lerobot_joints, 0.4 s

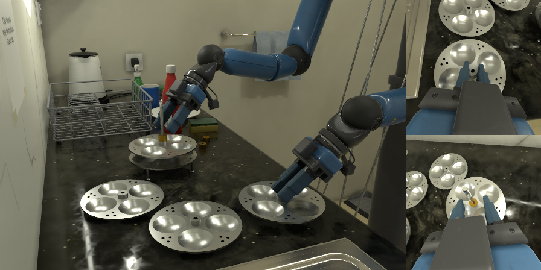R joints -18 14 87 7 -57 -10, 644 -5 114, 63 32 -71, 45 -89 0, 46. L joints 19 -21 112 21 -49 -30, 447 281 42, 71 -4 -71, -5 -100 0, 21. Torso joints 802. Base. Camera 772 909 403, -23 -92 -32, -97 24 0
{"right_j1.pos": -18.3, "right_j2.pos": 14.5, "right_j3.pos": 87.4, "right_j4.pos": 7.2, "right_j5.pos": -57.4, "right_j6.pos": -10.2, "right_grip.pos": 49, "left_j1.pos": 19.4, "left_j2.pos": -21.3, "left_j3.pos": 111.8, "left_j4.pos": 20.8, "left_j5.pos": -49.5, "left_j6.pos": -29.8, "left_grip.pos": 23, "t1.pos": 801.9, "forward.pos": 0.0, "left.pos": 0.0, "turn_left.pos": 0.0}

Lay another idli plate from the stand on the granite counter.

{"right_j1.pos": -18.6, "right_j2.pos": 16.5, "right_j3.pos": 81.8, "right_j4.pos": 7.3, "right_j5.pos": -53.7, "right_j6.pos": -10.4, "right_grip.pos": 49, "left_j1.pos": 19.5, "left_j2.pos": -21.2, "left_j3.pos": 109.9, "left_j4.pos": 21.5, "left_j5.pos": -47.9, "left_j6.pos": -30.8, "left_grip.pos": 13, "t1.pos": 801.9, "forward.pos": 0.0, "left.pos": 0.1, "turn_left.pos": 0.0}
